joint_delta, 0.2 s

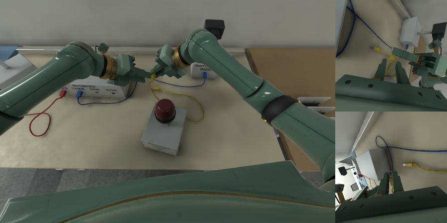R joints 52 23 -47 100 84 -80 88, 536 -7 110, 27 66 -70, -14 -70 -71, 12. L joints 61 39 -62 109 90 -61 72, 504 33 128, 24 -72 -65, -14 -69 71, 26. Torso joints 294. Base. Camera 148 -8 511, 47 -6 -88, -12 -99 0

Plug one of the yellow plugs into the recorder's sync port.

R500500500500500500500488 L497483495486487504499500
